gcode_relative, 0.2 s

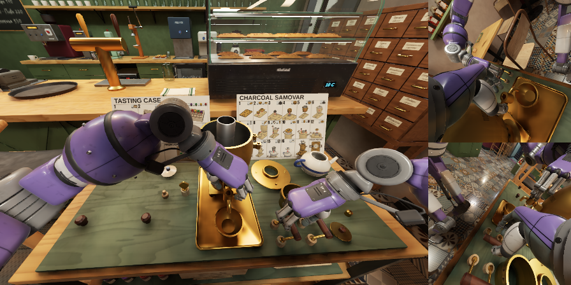R 337 -252 79, 0 0 -100, 8 100 0, 35, tips 15 22 124, 24 72 125, 6 72 125, -10 40 66. L 406 -77 166, 22 -12 -97, 52 85 1, 37, tips 15 -21 124, 24 -73 125, 6 -72 125, -10 -40 65. Base. Head -8 37. Camera 196 -12 478, 79 -11 -60, -14 -99 0

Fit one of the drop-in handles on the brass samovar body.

T1 G91 G1 X-0.4 Y0.2 Z-14.3 A0.0 B0.0 C0.0 S35.4
T2 G91 G1 X0.0 Y-0.2 Z13.4 A0.0 B0.0 C0.0 S36.8
T2 M100 (ring) 0.0 0.1 0.9
